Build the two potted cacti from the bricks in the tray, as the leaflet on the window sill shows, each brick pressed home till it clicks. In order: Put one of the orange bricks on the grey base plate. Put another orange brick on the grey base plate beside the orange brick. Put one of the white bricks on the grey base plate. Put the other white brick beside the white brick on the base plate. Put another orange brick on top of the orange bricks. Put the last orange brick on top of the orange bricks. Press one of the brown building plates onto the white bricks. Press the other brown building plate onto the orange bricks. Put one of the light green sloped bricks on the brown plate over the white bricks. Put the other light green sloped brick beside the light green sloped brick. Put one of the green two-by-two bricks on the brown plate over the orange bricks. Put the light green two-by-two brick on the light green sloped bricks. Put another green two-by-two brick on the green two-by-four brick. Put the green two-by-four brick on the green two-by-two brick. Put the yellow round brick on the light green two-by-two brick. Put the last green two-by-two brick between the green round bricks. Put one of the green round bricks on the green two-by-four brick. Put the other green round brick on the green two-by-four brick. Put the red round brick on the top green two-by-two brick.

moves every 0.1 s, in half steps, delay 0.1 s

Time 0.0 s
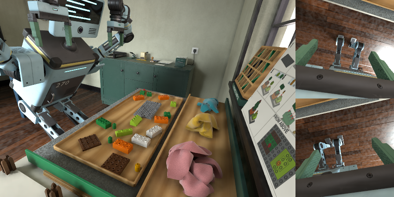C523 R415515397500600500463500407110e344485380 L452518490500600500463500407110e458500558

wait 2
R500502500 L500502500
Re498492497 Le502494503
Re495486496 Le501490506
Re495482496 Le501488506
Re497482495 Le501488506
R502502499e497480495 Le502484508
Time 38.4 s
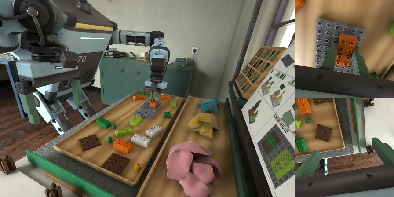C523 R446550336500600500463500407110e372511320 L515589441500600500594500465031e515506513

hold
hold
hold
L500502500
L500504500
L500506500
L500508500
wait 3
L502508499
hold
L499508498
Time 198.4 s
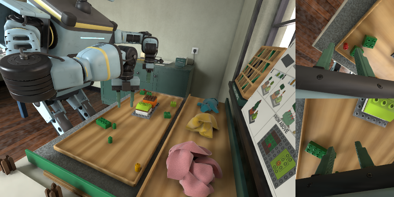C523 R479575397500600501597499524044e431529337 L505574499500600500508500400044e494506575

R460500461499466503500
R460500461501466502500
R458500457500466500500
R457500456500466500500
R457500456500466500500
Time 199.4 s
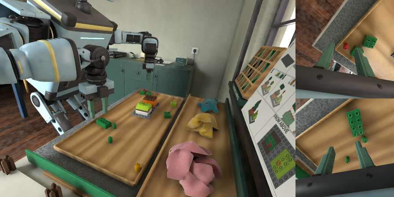C523 R457574375500600500565500576044e401521322 L505574499500600500508500400044e494506575

R492498491500494500500
hold
hold
L503502482
L506506459
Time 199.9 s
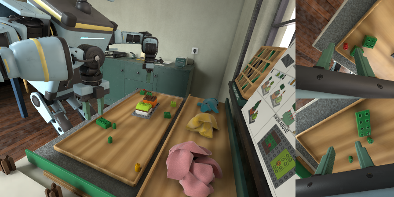C523 R455574372499600500560500580044e397520321 L505574499500600500508500400044e494506575

L509510441
L511516433
L511522440
L510528457
L505532476e514508473
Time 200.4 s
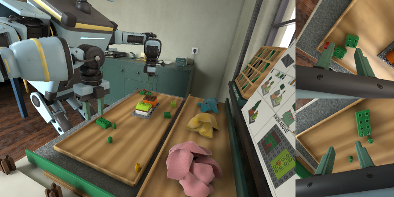C523 R455574372499600500560500580044e397520321 L508578485500600500508500400044e505508560

L501534490
L499526498
R500500500 L500516500
L501508502
hold
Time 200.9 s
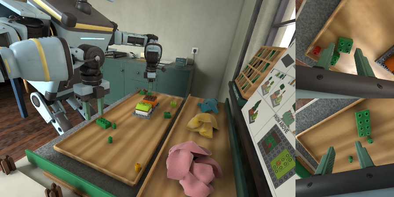C523 R455574372499600500560500580044e397521321 L509585482500600500508500400044e507510556

hold
hold
L499502498
L499506498
L497510499
L497512499
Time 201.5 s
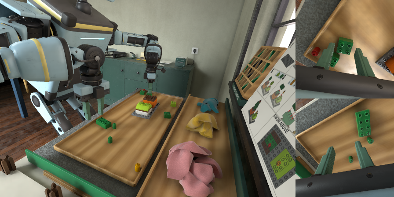C523 R455574372499600500560500580044e397521321 L509586481500600500508500400044e507511556

L499512498
L500512500
L501512502
L501510502
L499510503
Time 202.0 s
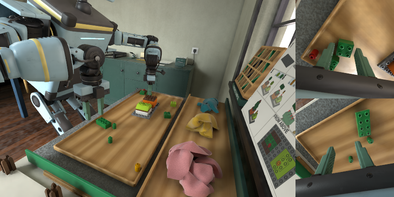C523 R455574372499600500560500580044e397521321 L508590481500600500508500400044e507513555

L499508503
L500504500
hold
hold
L500500500500500500460
L500500500500500500460
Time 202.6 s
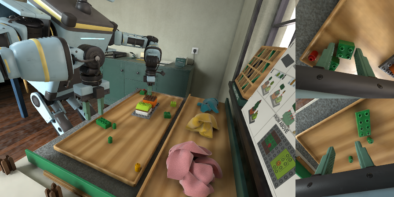C523 R455574372499600500560500580044e397521321 L508591482500600500508500400044e507513555

L500500500500500500460
L500500500500500500469
hold
hold
L500492500
L500482500
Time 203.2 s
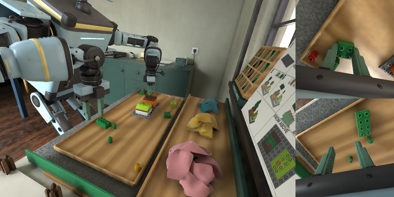C523 R455574372499600500560500580044e397521321 L508591482500600500508500400031e507513555

L500474500
L500470500500502500500
L499470498500504500500
L499472498500506500500
L500472500500510500500e499480503
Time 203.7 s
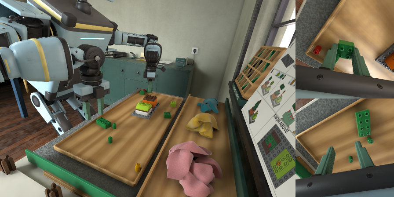C523 R455574372499600500560500580044e397521321 L508584482500600500506500400031e506511557

L500470500500514500500
L499470498500514500500
L500472496500512500500
L501474486501512502500
L499476470500514500500
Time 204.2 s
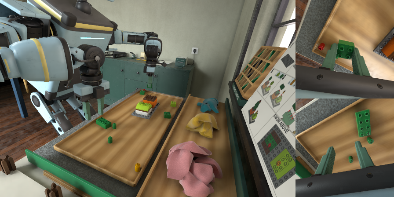C523 R455574372499600500560500580044e397520322 L508576481500600500494500400031e506506557

L500486449500514500500
L500496433500514500500
L501500427500514500500e523496426
L501502427500514500500
L501502427497514499500
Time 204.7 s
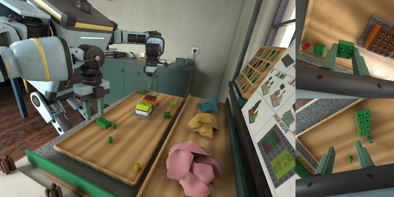C523 R455574372499600500560500580044e397520322 L508573467500600500482500402031e512505543

L501502427497514499500
L502498425500512500500
L503500426500512500500e505498425
L504506444499510498500
L504512467499506498500
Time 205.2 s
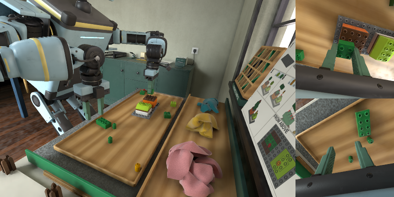C523 R455574372499600500560500580044e397520322 L509573445500600500469500405031e515506522

L500514488
L501512497
hold
hold
hold
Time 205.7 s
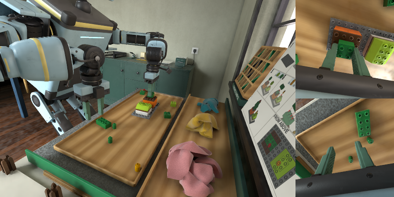C523 R455574372499600500560500580044e397520322 L509576442500600500467500406031e515507518

L498500501500502500500
L497502499
L496502498
L496504498
hold
L498502501
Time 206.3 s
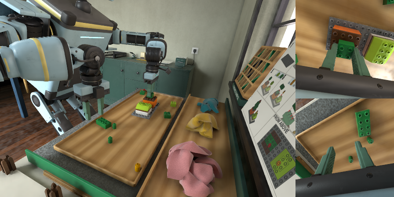C523 R455574372499600500560500580044e397520322 L509577442500600500466500406031e515507518

L498502501
hold
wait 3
L503502501
hold
L503502501
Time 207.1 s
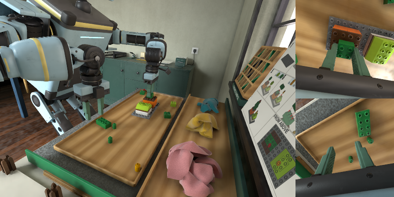C523 R455574372499600500560500580044e397520322 L509577442500600500466500406031e515508518

L501502502
hold
hold
L500502500
L500506500
L500512500
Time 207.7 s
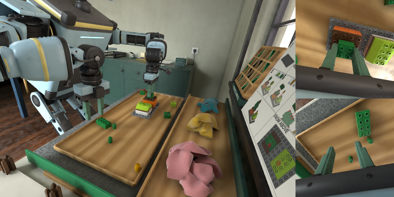C523 R455574372499600500560500580044e397520322 L509577442500600500466500406031e515508518

L500514500
L500514500
L500512500
L500514500
L500516500
hold
L500518500
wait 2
L502500499
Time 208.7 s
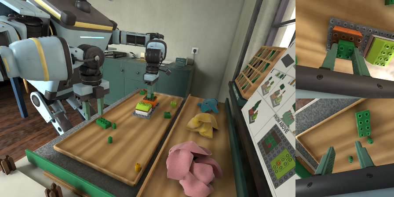C523 R455574372499600500560500580044e397520322 L509578442501600500466500406031e515509518

L501498502
hold
L500498500498500501515
L499498498498500501512
hold
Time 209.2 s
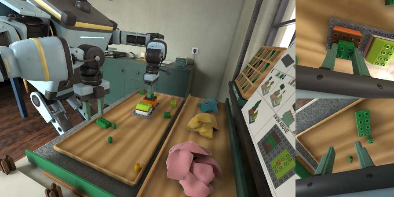C523 R455574372499600500560500580044e397520322 L509578442500600499466500406034e515509518

L500500500
hold
hold
L500490500
L501480502
L506472503
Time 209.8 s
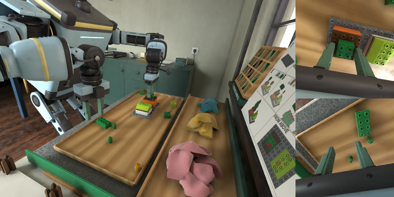C523 R455574372499600500560500580044e397520322 L509577442500600499466499406043e515508518

L515472505
L541480506502498499500
L565492508502496499500
L579502511500494500500
L584508513500492500500e500500504
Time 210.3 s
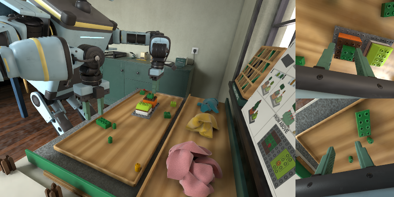C523 R455574372499600500560500580044e397520322 L517571444500600500467500405043e515506520

L578514514500492500500
L570518512500492500500
L564522511500492500500
L558524508502494499500
L541530506501494497500
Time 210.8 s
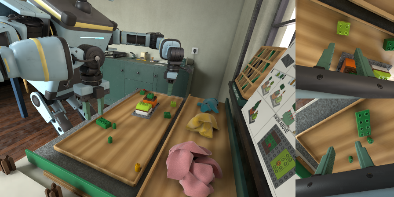C523 R455574372499600500560500580044e397520322 L538575447499600500475500403043e515508520

L525530504499492498500
L512528500500492500500
L503526498
L499520498
L497516499
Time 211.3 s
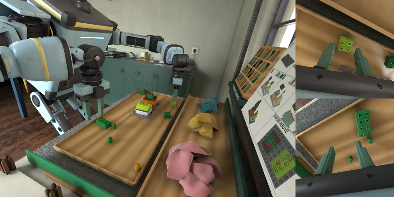C523 R455574372499600500560500580044e397520322 L545583448500600500480500402043e514513517

hold
L500502500
hold
hold
L500502500
L497506499499496498500e500494500
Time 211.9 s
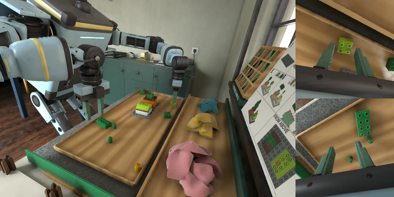C523 R455574372499600500560500580044e397520322 L544585448500600500480500402043e514514517

L495510499
L495510499500498500500
L497512502
L500510500
L500512500
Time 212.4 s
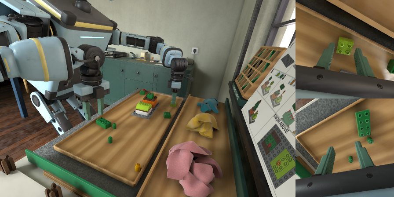C523 R455574372499600500560500580044e397520322 L543588448500600500482500402043e514514517

L497512499
L498512501
L500512500
L502510499
hold
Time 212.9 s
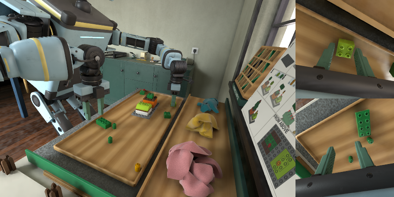C523 R455574372499600500560500580044e397520322 L543591448500600500482500402043e514516516

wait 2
L500500500500498500460
L500500500500498500460
L500500500500500500460
L500500500500502500490
L500500500500500500490
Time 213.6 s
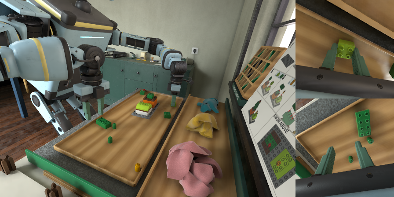C523 R455574372499600500560500580044e397520322 L543591448500600500483500401031e514516516

L500500500500500500490
hold
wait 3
L500492500
L499484498
L501476497
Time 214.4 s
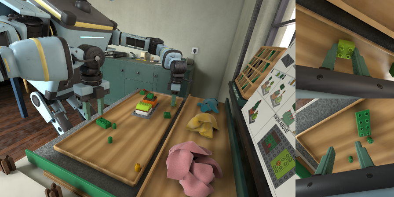C523 R455574372499600500560500580044e397520322 L543590447500600500483500402031e514516516

L500474500
L501472502
L501472502500502500500
L500470500
L500468500500504500500
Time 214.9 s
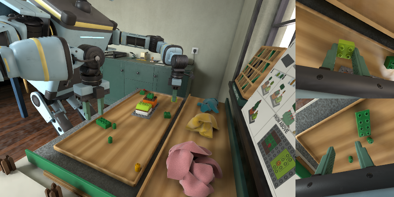C523 R455574372499600500560500580044e397520322 L544583448501600500482500402031e514513517

L500468500500504500500
L500470500498504501500e502478503
L498470501500504500500
L495470499500504500500
L482474490500504500500
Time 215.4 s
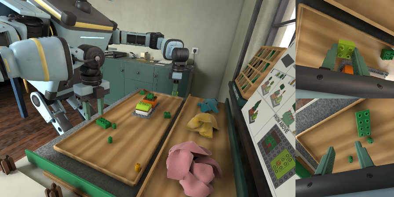C523 R455574372499600500560500580044e397520322 L543574447501600500478500402031e515508519

L470480481501504502500
L453488467501506502500
L439498460
L436504459500504500500
L439502460500504500500
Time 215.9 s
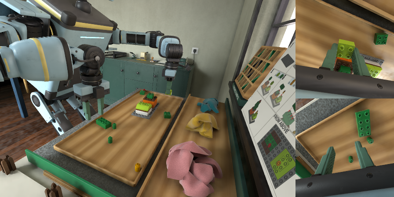C523 R455574372499600500560500580044e397520322 L531571440500600500474500403031e515506515

L439500460498504501500e496494470
L436500459498504501500
L434498460500504500500
L433500461500504500500
L434498460500504500500
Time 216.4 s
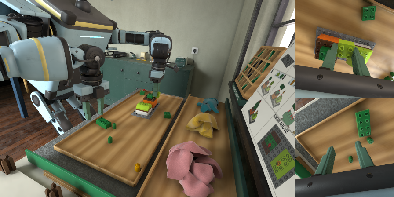C523 R455574372499600500560500580044e397520322 L514571428500600499470500404031e514506506

L438500458500506500500
L450506467e492500463
L464514479498502501500
L483520491
L496520498
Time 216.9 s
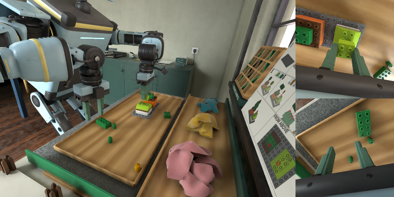C523 R455574372499600500560500580044e397520322 L500573420500600499467499406031e512507496

L500518500
L499512498
hold
hold
L501500502
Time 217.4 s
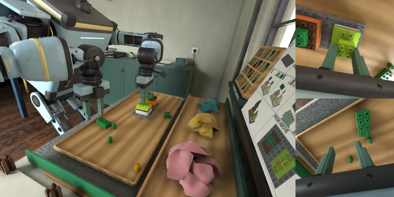C523 R455574372499600500560500580044e397520322 L500576420500600499467499406031e511509496

hold
L500502500
L500504500502502499500
L501504502
L501504502500502500500
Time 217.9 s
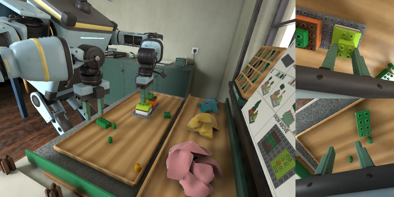C523 R455574372499600500560500580044e397520322 L500577420500600499466500406031e511509496

L501504502500502500500
L500504500
L500502500
hold
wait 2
L502502499
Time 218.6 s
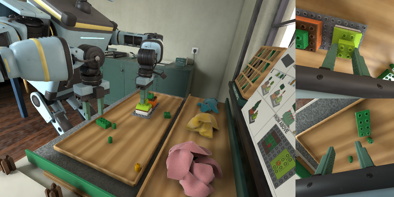C523 R455574372499600500560500580044e397520322 L500577420500600500465500406031e511510496

L501502497
hold
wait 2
L499504498
L499510498
L500514500
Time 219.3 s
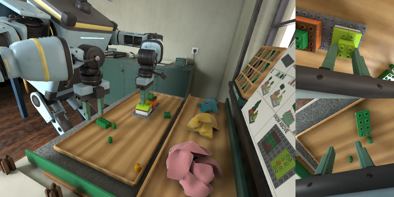C523 R455574372499600500560500580044e397520322 L500578420500600500466500406031e511510495

L500516500
L500516500
L500514500
L500516500
L500518500
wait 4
L502502499
L500502500
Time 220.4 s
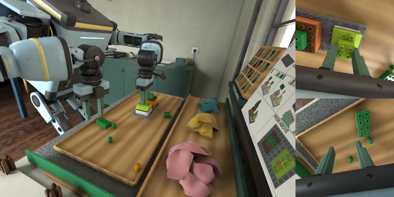C523 R455574372499600500560500580044e397520322 L500579420500600500466500406031e511510495

hold
L500502500500500500515
L500502500500500500512
hold
hold
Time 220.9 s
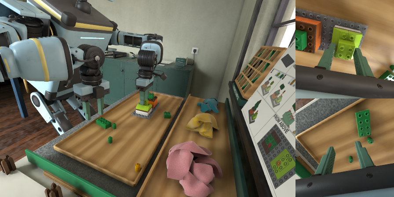C523 R455574372499600500560500580044e397520322 L501579420500600500466500406043e511511495

hold
hold
L500492500
L500482500
L503472501
L509470499
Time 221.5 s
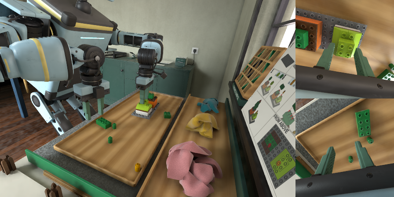C523 R455574372499600500560500580044e397520322 L501576420500600500466500406043e511510495

L531474493501498502500
L557484487501494502503
L571496483500488500500
L577506485500482500500e494500482
L571512486500480500495
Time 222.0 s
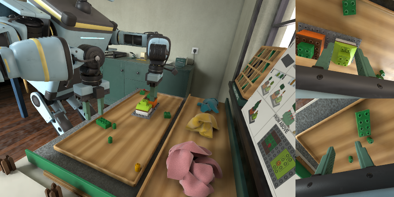C523 R455574372499600500560500580044e397520322 L514572417500600500472500404046e511508494

L562518487499480498500
L549526489499480498500
L542530492500480500500
L530532492500478500500
L517532493500480500500
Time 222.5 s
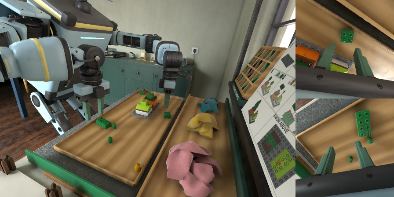C523 R455574372499600500560500580044e397520322 L528578414499600500491500400041e508512488

L507530496499484498500
L500526500499488498500
L500520500
L499514498
hold
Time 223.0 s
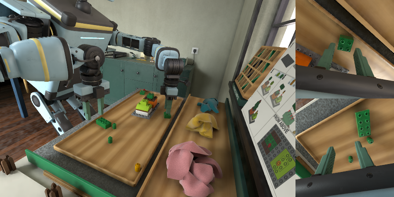C523 R455574372499600500560500580044e397520322 L530585413500600500503500400041e507516486

hold
hold
L500502500
L500506500
L500510500
L500510500
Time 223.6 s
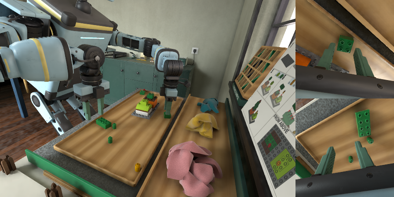C523 R455574372499600500560500580044e397520322 L530586413500600500503500400041e507517486

L500510500
L502510499
L503512501
L501512502
L501510502
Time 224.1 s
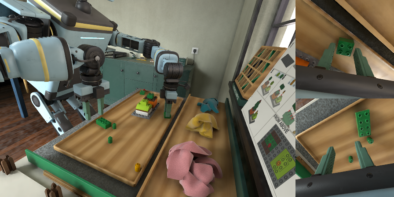C523 R455574372499600500560500580044e397520322 L530589413500600500503500400041e506519485

L501506502
hold
hold
L500500500500502500460
hold
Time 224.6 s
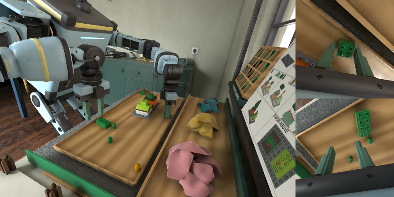C523 R455574372499600500560500580044e397520322 L530591413500600500502500400040e506520485

hold
hold
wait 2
L500490500
L497480499e503480501
L497470499
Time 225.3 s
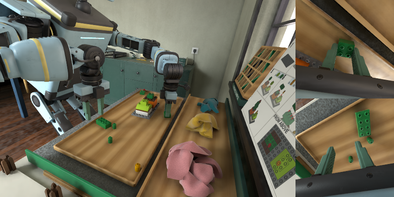C523 R455574372499600500560500580044e397520322 L530589413500600499502500400031e506519485

L497466499
L499466503
L501466509
L503466521500502500500
L504470535500506500500
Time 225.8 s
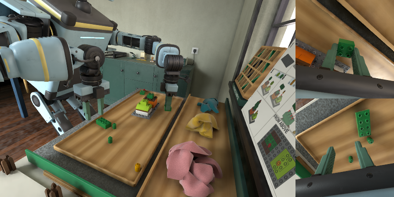C523 R455574372499600500560500580044e397520322 L530580415500600499501499400031e508513487

L512474551500508500500
L514478564501510502500
L515480568501510502500e518480566
L514480566500510500500
L515478568502512499500
